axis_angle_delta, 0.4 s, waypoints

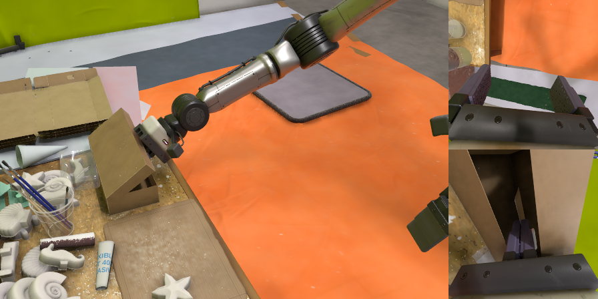R 594 -583 53, 86 -14 -50, 48 -13 87, 0. L 438 40 248, 8 -35 -93, -95 25 -18, 94. Camera 920 179 670, -50 -64 -59, -79 61 0

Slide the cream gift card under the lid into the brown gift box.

right position: 0.0 0.0 0.0; rotation: -0.07 -0.02 -1.00 0.9; gripper: 0.8
left position: 0.0 0.0 0.0; rotation: -0.02 0.04 1.00 0.3
